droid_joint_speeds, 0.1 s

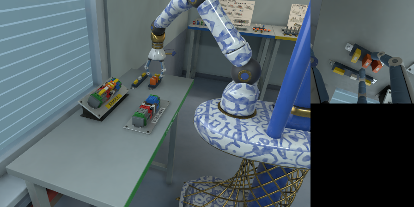R joints 9 35 -30 99 20 52 -131, 468 -250 54, 0 -1 -100, 11 99 -1, 104, tips 0 -116 124, 28 16 147, -28 16 147. Torso joints 509. Base. Camera 217 919 551, 18 -85 -49, -97 -23 4

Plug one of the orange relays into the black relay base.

[0.00, 0.00, 0.00, 0.00, 0.00, 0.00, 0.00, 0.27, 0.000, -0.008, -0.010, 0.000, 0.000, 0.000, 0.000, 0.000, 0.000, 0.000, 0.000, 0.000, 0.00]
